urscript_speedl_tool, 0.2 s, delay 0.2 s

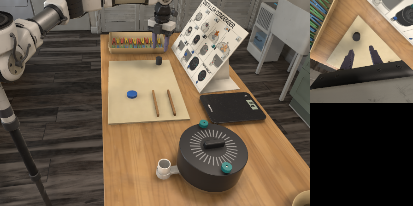R 50 517 1038, 0 100 -1, 88 0 -47, 46. Base. Camera 632, 3 63 77, 100 -5 0

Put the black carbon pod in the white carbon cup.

speedl(in_tool([0.015, -0.009, 0.047, 0.01, -0.01, 0.00]), a=5)
rq_move(149)
set_base([0.000, 0.000, 0.00])
